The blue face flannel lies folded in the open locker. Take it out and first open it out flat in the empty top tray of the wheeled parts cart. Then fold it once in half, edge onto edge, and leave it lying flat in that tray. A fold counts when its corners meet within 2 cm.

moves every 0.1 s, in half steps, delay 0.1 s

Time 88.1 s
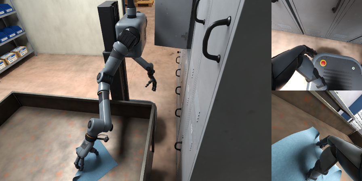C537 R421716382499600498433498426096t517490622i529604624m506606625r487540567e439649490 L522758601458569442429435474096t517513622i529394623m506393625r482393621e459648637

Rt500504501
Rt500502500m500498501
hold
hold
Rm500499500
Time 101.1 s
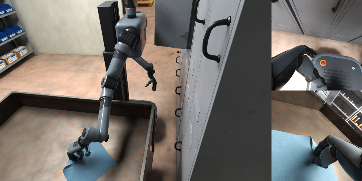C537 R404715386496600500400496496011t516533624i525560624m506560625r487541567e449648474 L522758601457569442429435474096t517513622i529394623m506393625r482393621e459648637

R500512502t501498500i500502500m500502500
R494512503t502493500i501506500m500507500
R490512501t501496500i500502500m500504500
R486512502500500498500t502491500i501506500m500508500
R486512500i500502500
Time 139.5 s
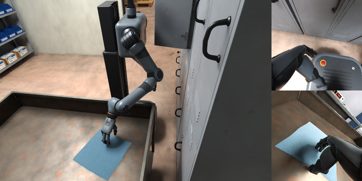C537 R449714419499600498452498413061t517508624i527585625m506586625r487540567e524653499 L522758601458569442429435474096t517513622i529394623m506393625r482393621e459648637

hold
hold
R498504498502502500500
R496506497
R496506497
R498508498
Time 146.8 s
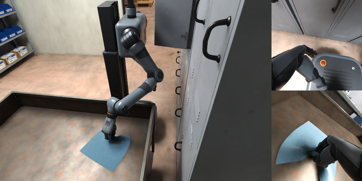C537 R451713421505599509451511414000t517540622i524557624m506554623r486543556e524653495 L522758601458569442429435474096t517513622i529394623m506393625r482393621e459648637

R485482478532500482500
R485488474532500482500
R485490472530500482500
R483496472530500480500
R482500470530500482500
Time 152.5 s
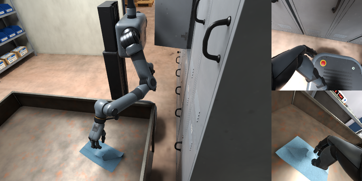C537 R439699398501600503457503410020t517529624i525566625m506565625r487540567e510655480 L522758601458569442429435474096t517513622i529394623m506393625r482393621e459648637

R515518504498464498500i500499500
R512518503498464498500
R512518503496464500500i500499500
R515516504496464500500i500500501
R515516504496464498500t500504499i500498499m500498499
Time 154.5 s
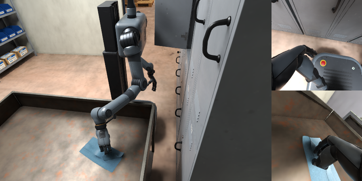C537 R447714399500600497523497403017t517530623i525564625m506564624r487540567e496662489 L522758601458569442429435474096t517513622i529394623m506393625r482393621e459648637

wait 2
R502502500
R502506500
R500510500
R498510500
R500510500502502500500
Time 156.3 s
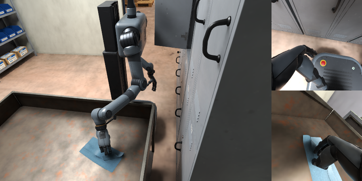C537 R447715399500600497522497403017t517530623i525563624m506563624r487540567e496662489 L522758601458569442429435474096t517513622i529394623m506393625r482393621e459648637

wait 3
Rt500501500i500501501m500499500
R500508500502500500500
Rt499500500m500501500
R500510498502500500500t500495500i500504500m500505500
R501510494t500494500i500505500
R503510492502500500500t500493500i501506500m500506500
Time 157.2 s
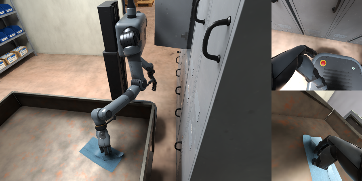C537 R447715399500600498522498403019t517529623i525564624m506565624r487540567e495662488 L522758601458569442429435474096t517513622i529394623m506393625r482393621e459648637

R503510492504500500500t500490501i501510501m500509501
R503510492t499491501i501510501m500508501
R503510490t499486501i501515501m500512501
R505510489t499488500i501513501m500509501
R505510489t499484499i502517500m500514500
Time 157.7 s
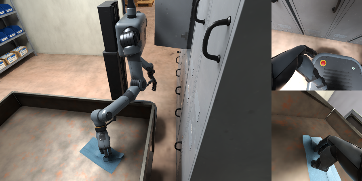C537 R448715397500600499522499403033t517522623i526571624m506573624r487540567e495661486 L522758601458569442429435474096t517513622i529394623m506393625r482393621e459648637

R505510491t499489499i501511500m500508500
R503512492t500494500i501513499m500511500
R503510494i501512499m500510500
R503510496t501500501
Ri501506500m500506501
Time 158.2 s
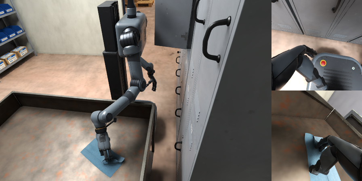C537 R448715394500600499522499403064t516508623i527589624m506587623r487540567e494661485 L522758601458569442429435474096t517513622i529394623m506393625r482393621e459648637

Ri500501501m500503502
R502510500502500500500t501508500i499494501m500499501
Rt501518499i499487501m500492500r500500497
Rt502529496i499482500m500486499
Rt502528494i499482499m500485498r500500497
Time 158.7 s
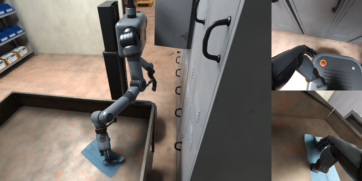C537 R448715394500600499522499403051t517518623i527587625m506585624r487540565e494661485 L522758601458569442429435474096t517513622i529394623m506393625r482393621e459648637

Rt501516496i499484499m500489499r500500497
Rt499476503i500503500m500507502r500500503
R500510504t498469505i501512501m500512502
Ri501514501m500511501
Rt500486500i501511500m500508500
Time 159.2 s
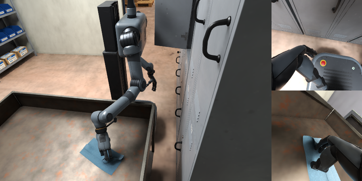C537 R448715394500600499522499403046t517518623i527581625m506581624r487540566e494661485 L522758601458569442429435474096t517513622i529394623m506393625r482393621e459648637

Rt500489500i501509500m500506501
Rt500492500i501508500
Rt500497500
Rt500502500i500503500
Ri500501500m500500501
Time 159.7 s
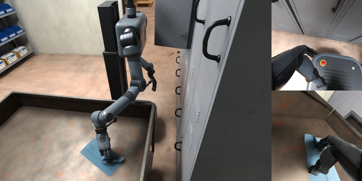C537 R448715394500600498522499403067t517505624i527589625m506588624r487540567e494661485 L522758601457569442429435474096t517513622i529394623m506393625r482393621e459648637

R502510500506500501500t500503500
R502506498516500502500i500500499m500499501
R503504494521500504500i500499500
R503506490519500504500i500498500m500499501
R505508489514500502500t500504500i500496500m500497500
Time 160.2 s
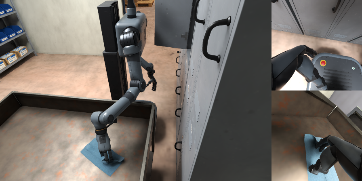C537 R448714393498600507522507403062t517508624i527587625m506586624r487540567e494660483 L522758601458569442429435474096t517513622i529394623m506393625r482393621e459648637

R505510489t500509500i499491500m500495500
R505512487506500499500t500511500i499488500m500492500
R503510488t500511500i499488500m500488500
R503510490t500510500i499488500m500489500
R503510492t500509500i499489500m500489500
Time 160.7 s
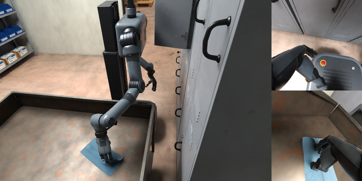C537 R449714390498599511522511403036t517520624i526574624m506572624r487540567e492659479 L522758601458569442429435474096t517513622i529394623m506393625r482393621e459648637

R501510494500500500500t500508500i500496501m500496501
R502510498492500499500t500503500i500496501m500497501
R500508504486500498500i500500501m500499500
R499508506483500496500t501510497i500495499m500494498r500500499
R498510504485500496500t500502500i500499500m500500499r500500501
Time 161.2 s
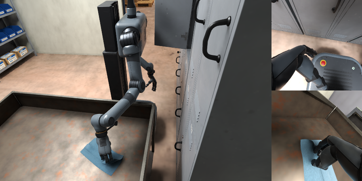C537 R450715389499600503522503403020t517528624i525565625m506564625r487540567e493659480 L522758601458569442429435474096t517513622i529394623m506393625r482393621e459648637

Rm500501501r500500501
R500504502m500503501
hold
Rt499498500i500501500
Ri500502500
Rt499497500m500501501
R500506502500500500500
R500506502496500498500
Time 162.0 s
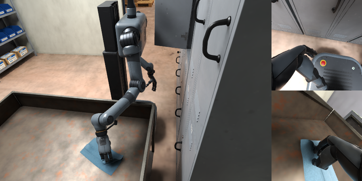C537 R450715389500600498522497402017t517530623i525564624m506564624r487540567e493660482 L522758601458569442429435474096t517513622i529394623m506393625r482393621e459648637

R500508502496500498500t500498501
Rm500502501
hold
Rt500497501
Ri500499500m500501500
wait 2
Rt500496501i500501500m500502500
hold
R500510498t500492500i500504500m500505500
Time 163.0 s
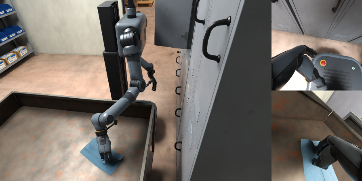C537 R450715389501600495522495403018t517530624i525564625m506565624r487540567e493660483 L522758601458569442429435474096t517513622i529394623m506393625r482393621e459648637

R502508496502500500500t500491500i500505500m500505500
R501508494t500490500i500505500m500506500
R501508494502500500500t500489500i501507500m500507500
R502508496t500488500i501507500m500507500
R503508496t500487500i501509500m500508500
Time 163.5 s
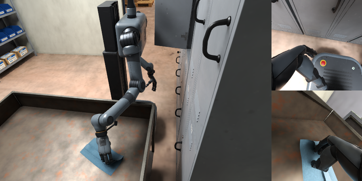C537 R450715387501600496522496402032t517523623i526571624m506572624r487540567e493660482 L522758601458569442429435474096t517513622i529394623m506393625r482393621e459648637

R503508494502500500500t500487500i501509500m500508500
R501508494t501487501i501509500m500508501
R501508494t501486500i501511500m500509500
R503510494t500488500i501509500
R503510496t500487499m500510500
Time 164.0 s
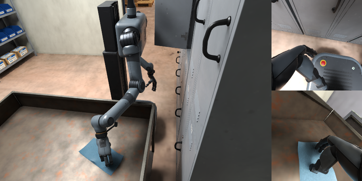C537 R450715385501600497522497402056t518510623i527584624m506582624r487540567e492660480 L522758601458569442429435474096t517513622i529394623m506393625r482393621e459648637

R503508496t500489500i500499501
R501508494t500489500i500500501m500509501
R501508494m500500501
R502508496t500497500i500501500m500496500
Rt500509502i500497500m500496500r500500499
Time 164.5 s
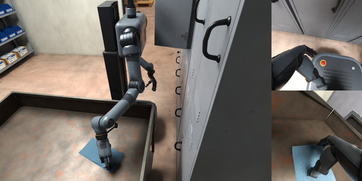C537 R451715383501600498522498402076t517497623i527587625m506591625r487540567e492659479 L522758601458569442429435474096t517513622i529394623m506393625r482393621e459648637

Rt501528500i499489499m500491499r500500497
Rt502543496i499482498m500485497
Rt503541494i499484498m500484497r500500497
Rt502527493i499485498m500485498r500500497
Rt500508498i499489499m500490500r500500497
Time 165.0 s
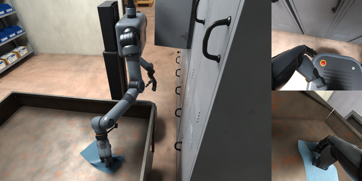C537 R451716383501600498522498402017t519537620i526569623m506573622r487540564e492659479 L522758601458569442429435474096t517513622i529394623m506393625r482393621e459648637

Rt499495502i500494500m500495501r500500497
Rt499492503r500500497
Rt499493503i500499501
Rt499494502m500500501r500501497
Rt499493502m500500502r500501499
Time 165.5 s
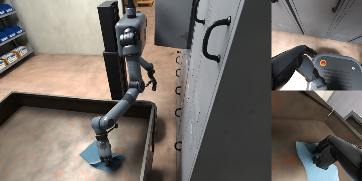C537 R451715383501600497522497402011t518536621i525562624m506566622r487540559e492659479 L522758601458569442429435474096t517513622i529394623m506393625r482393621e459648637

Rr500501500
Rr500500502
Rr500500503
Rt500496501r500499504
Rt500495502
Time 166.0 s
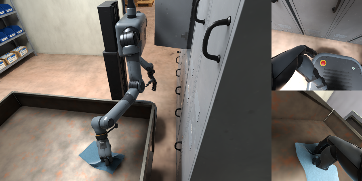C537 R451715383501600497522497402014t517533622i525562624m506565624r487541561e492659479 L522758601458569442429435474096t517513622i529394623m506393625r482393621e459648637

R502508500502500500500t499490502i501506501m500506501r500500502
R502508498504500502500t499494502i500504501m500502501r500500503
R502508496t499489501i501510500m500507500r500500504
R502508496t500494501i500503500m500502501
R502508496t500488501i501507500m500508501
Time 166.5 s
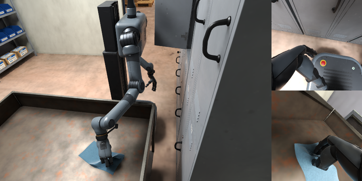C537 R451715382500600499522499402025t517528623i526569625m506569624r487541566e492659478 L522758601458569442429435474096t517513622i529394623m506393625r482393621e459648637

R502510496t500491501i500501500m500504501
R501510494t500485501i501506500m500511501
R503512494t499490501i500501500m500506501
R503512494498498498500t499485500i501506500m500511500
R503514494t499489500i500502500m500506500
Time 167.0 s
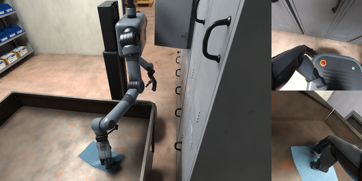C537 R451715381500600498522498402040t517518624i526574625m506576625r487541567e491658476 L522758601458569442429435474096t517513622i529394623m506393625r482393621e459648637

R503516496498500498500t500485500i501507500m500511500
R502516498t500481499i501510500m500509500
R502516500t500475497i501515500m500511500
Rt501473495i501516500m500512500
Rt502476493i502516499m500514500
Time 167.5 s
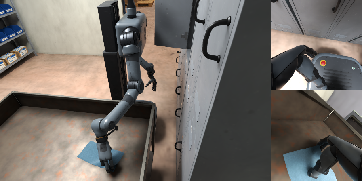C537 R452715379500600498522498402081t516494622i527590625m506592625r487541567e491658475 L522758601458569442429435474096t517513622i529394623m506393625r482393621e459648637

Rt502482493i501515498m500513500
Rt501493497i501512497
Rt499508504i501507498m500506500
Rt499511505i500501500
Rt499511505i500498501m500503500
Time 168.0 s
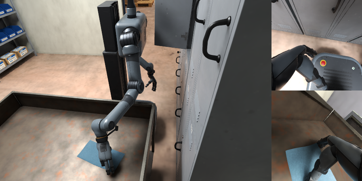C537 R452716379501600497522497403096t517478618i529609622m506608625r487541567e491658476 L522758601457569442429435474096t517513622i529394623m506393625r482393621e459648637

Rt499511504
Rt500511504m500499500
Rt500512504
Rt501511504
Rt501511504m500499500
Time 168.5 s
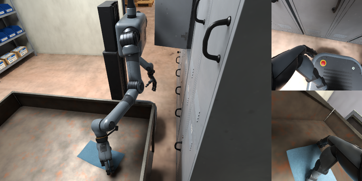C537 R452716379500600498522498402096t516484621i529606623m506608625r487541567e491658476 L522758601457569442429435474096t517513622i529394623m506393625r482393621e459648637

Rt501511503
hold
Rt501510503
R502506498
R502500498
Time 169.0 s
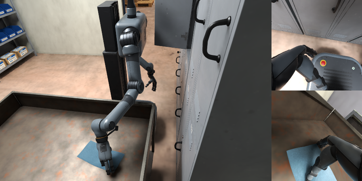C537 R452716379500600498522498402096t516487621i529606623m506607625r487541567e491658476 L522758601458569442429435474096t517513622i529394623m506393625r482393621e459648637

R503494494t501508503
R505490489
R504484485500500500500t501503501
R504478481504500502500t500495499
R504468481504500502500t500492498
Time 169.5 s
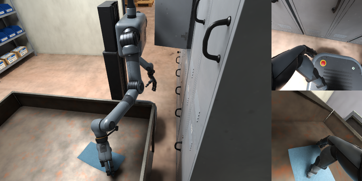C537 R452713377500600499522499402095t518495624i529606623m506607625r487541567e491657475 L522758601458569442429435474096t517513622i529394623m506393625r482393621e459648637

R504456485t499493498
R503436492
R500418500e510492487
R497410510e513492488
R496408517e511492491
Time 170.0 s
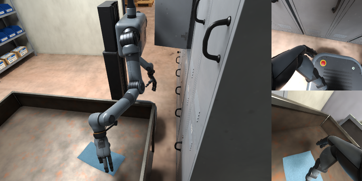C537 R453696375500600500522500402096t517488622i529606623m506607625r487541567e492655471 L522758601458569442429435474096t517513622i529394623m506393625r482393621e459648637

R496422519e507494491
R496442517
R497466510
hold
R500498500
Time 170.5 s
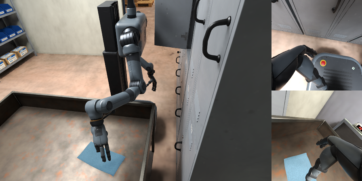C537 R452681379500600500522500402096t517487622i529606623m506607625r487541567e494654470 L522758601458569442429435474096t517513622i529394623m506393625r482393621e459648637

hold
hold
hold
hold
hold
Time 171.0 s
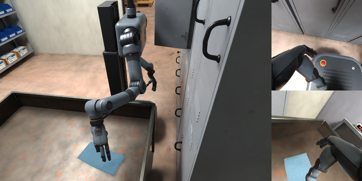C537 R452681379500600500522500402096t517487622i529606623m506607625r487541567e494654469 L522758601458569442429435474096t517513622i529394623m506393625r482393621e459648637

hold
hold
hold
hold
hold
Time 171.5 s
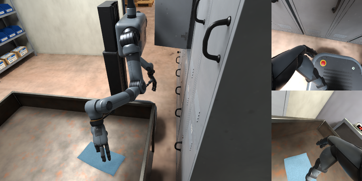C537 R452681379500600500522500402096t517487622i529606623m506607625r487541567e494654469 L522758601458569442429435474096t517513622i529394623m506393625r482393621e459648637

done
